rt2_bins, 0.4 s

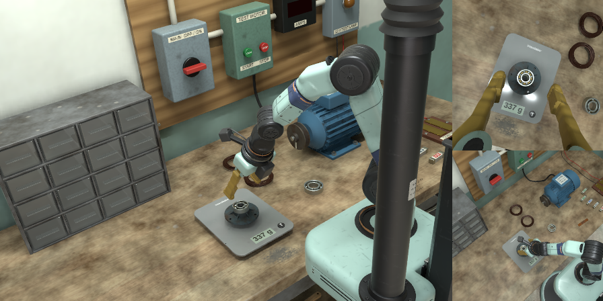R 367 127 131, 47 5 -88, 11 -99 0, 70. Camera -406 611 758, 75 -43 -50, -55 -83 -11

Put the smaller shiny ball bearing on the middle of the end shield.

0 94 124 161 128 128 128 8
